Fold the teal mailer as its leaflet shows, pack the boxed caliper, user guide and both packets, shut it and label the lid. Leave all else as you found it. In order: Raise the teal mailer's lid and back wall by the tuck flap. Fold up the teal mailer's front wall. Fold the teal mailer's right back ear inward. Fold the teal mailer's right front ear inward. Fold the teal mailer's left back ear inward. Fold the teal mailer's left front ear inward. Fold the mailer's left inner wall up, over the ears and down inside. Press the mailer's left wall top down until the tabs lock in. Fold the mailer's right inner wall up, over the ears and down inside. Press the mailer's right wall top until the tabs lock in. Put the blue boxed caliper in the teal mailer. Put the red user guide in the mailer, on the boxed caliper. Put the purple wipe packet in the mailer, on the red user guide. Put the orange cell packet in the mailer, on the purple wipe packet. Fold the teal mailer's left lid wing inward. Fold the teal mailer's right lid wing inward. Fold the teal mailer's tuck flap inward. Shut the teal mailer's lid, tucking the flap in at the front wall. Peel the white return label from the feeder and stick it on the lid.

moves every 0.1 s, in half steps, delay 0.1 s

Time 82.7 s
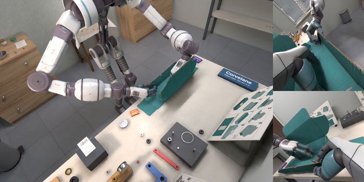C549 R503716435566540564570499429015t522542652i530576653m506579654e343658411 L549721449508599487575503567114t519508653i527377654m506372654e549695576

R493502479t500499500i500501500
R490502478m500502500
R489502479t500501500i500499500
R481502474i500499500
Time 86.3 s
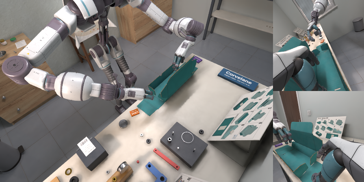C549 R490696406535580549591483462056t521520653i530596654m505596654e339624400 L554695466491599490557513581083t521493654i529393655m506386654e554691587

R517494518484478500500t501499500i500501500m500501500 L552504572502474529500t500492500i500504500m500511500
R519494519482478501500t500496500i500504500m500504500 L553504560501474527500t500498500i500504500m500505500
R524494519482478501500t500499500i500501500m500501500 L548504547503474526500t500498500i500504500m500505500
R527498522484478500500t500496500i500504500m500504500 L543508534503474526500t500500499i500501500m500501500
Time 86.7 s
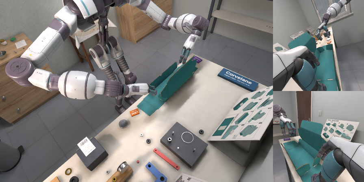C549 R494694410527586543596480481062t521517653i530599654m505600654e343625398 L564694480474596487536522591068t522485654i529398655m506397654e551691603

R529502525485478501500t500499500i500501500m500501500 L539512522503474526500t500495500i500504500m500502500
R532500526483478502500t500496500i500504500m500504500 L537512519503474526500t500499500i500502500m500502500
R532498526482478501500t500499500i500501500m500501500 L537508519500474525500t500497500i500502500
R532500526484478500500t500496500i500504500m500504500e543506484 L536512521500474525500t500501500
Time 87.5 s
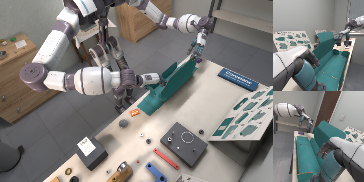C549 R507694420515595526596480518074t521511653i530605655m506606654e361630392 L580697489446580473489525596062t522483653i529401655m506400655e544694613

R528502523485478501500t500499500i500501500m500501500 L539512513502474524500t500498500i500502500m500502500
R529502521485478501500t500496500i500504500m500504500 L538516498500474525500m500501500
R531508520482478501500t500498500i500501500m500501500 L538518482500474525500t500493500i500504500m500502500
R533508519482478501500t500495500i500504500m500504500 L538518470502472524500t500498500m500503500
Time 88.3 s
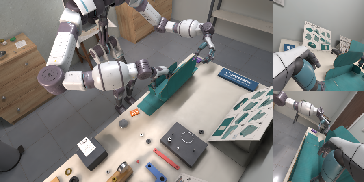C549 R519696428509599505584490553086t521505653i530612655m506612654e382633388 L597702482435557450445511583050t522477653i529408654m506405654e539700609

R528506519482480501500t500498500i500501500m500501500 L531518456499476523500i500502500m500504500
R527518517485482501500t500496500i500504500m500504500 L520524444499480519500t499500500i500501500m499500500
R524526515487484500500t500499500i500501500m500501500 L507528428497486515500t500495500i500504500m500501500
R518538513490486499500t500496500i500504500m500504500 L493530415494492510500t500501500i500499500m500499500
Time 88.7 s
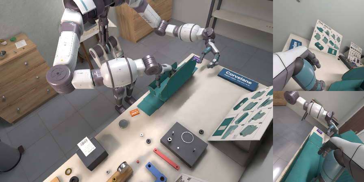C549 R525699432509599494576497565093t521501653i530615655m506615654e393633387 L602706471435546439432500573046t521475653i530410654m506408654e538702601

R513548511493490499500t500493500i500507500m500507500 L479536414494496506500t500495500i500503500m500502500
R506564506t500492500i500508500m500508500 L457546428t500501500i500499500m500502500
R502570504e508526507 L441548450498500501500
R498550501 L455534476i500499500
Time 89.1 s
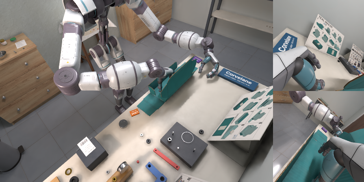C549 R527710433509599491572500570109t521493653i530623655m506623655e399638388 L597714455434541437430500572042t522472653i530411655m506410654e534706588

R500514500499500498500m500501500 L483510493
hold
hold
hold
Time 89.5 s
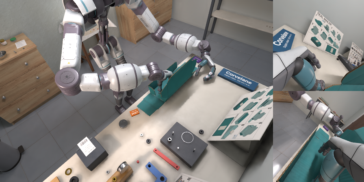C549 R527714433510599490572500570111t521492653i530624655m506624655e399640389 L593717453434540436430500572043t521474653i530411655m506410654e531709587

hold
R498498501
R497498504 L497500499
hold
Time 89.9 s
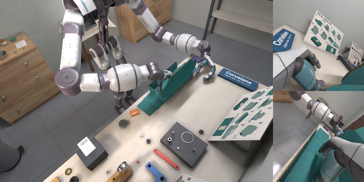C549 R527714433510599490572500570111t521492653i530624655m506624655e399640389 L592717453434540436430500572043t521474653i530411655m506410654e531709587

hold
hold
R502522499 L499498498
R504542498 L496498497
R502542499 L494498497500498500500
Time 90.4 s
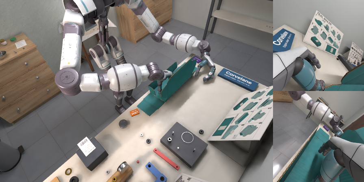C549 R527715434510599490572500570111t521492653i530624655m506624655e399641389 L592717453434540436430500572043t521474653i530411655m506410654e531709587

R501526497 L494498497
R497522499 L495496498
R497528499i499500500 L494498501
R497530499t501500500 L487502514
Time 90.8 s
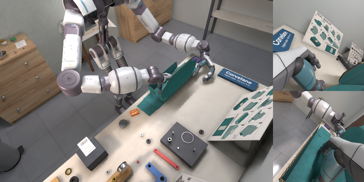C549 R527721434511599491572499570111t520492653i530624655m506624655e399643390 L591716452435540436430500571043t521474653i530411655m506410654e530709587

Rt502500500 L477504526
Rt503501501i501500500 L465504528
Rt504501501 L454502525
L450500513
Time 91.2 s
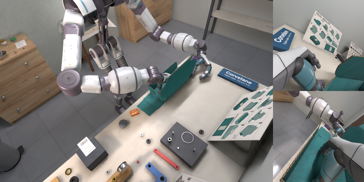C549 R527721434511599491571498570112t519491653i529624655m506624655e399644390 L585716457435541436430500571043t522473653i530411655m506410654e526711593

Rt505501500i502500500 L451500501
L453500484
Ri502500500 L458500473t500500501i500502500m500501500
Rt505501501 L470498469t500497500i500504500m500504500
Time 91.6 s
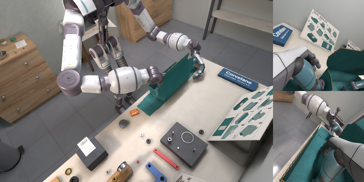C549 R527721434511599491571498570112t519491653i529624654m506624654e399644390 L574717459435541436430500571041t521472653i530411655m506410654e519713598

Rt506501501 L480500475i500502500m500501500
Rt506501501 L487498480t501492498i500505499m500503499
L489498483t501495499i500503499m500501500
Rt506501501i502500501 L491498484
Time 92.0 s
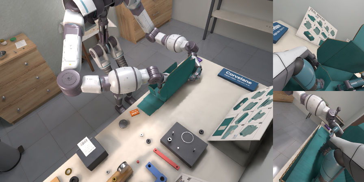C549 R528721434511599491571498570112t520492653i529624654m506624654e399644390 L569716454435541436430500571034t521468653i530414654m506413654e517714596

L495500482i500501500m500501500
Rt506501500 L499500480t500499500
Rt502501500i501499500m500499500 L499502482
Rt501506501i500496500m500497500 L501502486t500498500i500501500m500501500
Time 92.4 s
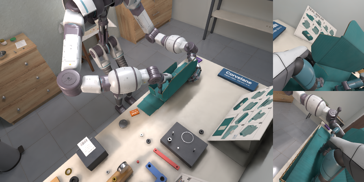C549 R527721434511599491571498570111t521492653i530624655m506624654e399644390 L567716450435540436430500571029t521465652i530417654m506414654e517715594

R504502498500500500500t501512503i500492501m500496500 L504502498
R503502496 L504502503i500501500m500501500
Rt501511502 Lt500498500i500501500m500501500
R500506500 Lm500501500
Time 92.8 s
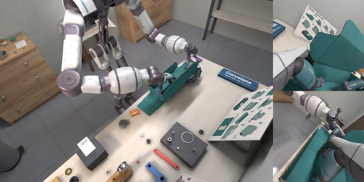C549 R528720433511599491571498570102t521497655i530619656m506620654e399644390 L567716450435540436430500571027t521464652i530418654m506415654e517715594

Lt501497500i500502500m500501500
Rt501504500i500499500 Lt501496500i500503500m500502500
R499520503t501500500i500501500m500501500 L499504498t501498500
R498536508499500503500t501498500i500502500m500502500 L498508496t500497499i500503499m500502500
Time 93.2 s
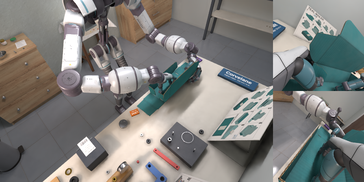C549 R528720433511599491571499570099t520500655i530618656m506620654e399644390 L567716450435540436430500571025t521463652i530419654m506417654e517715594

R497542506t501497500i500504499 Lt500497499i500504499m500502500
Rm500502500
Rt503497499i502506499 L504506500t500498500
Ri503507499 L505504504m500501500
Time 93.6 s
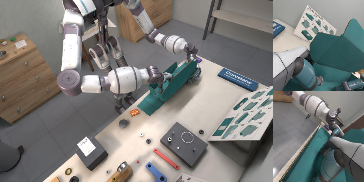C549 R528720434512599491571498570101t518497654i527616656m506622655e399644391 L566716449435540436430500571020t522460652i530421654m506419654e517715593

Rt504497499m500501500 L506502508t500498500i500503500
L507502510t500498500m500501500
Rt504497500 L508502511t500499500i500501500
L508502511
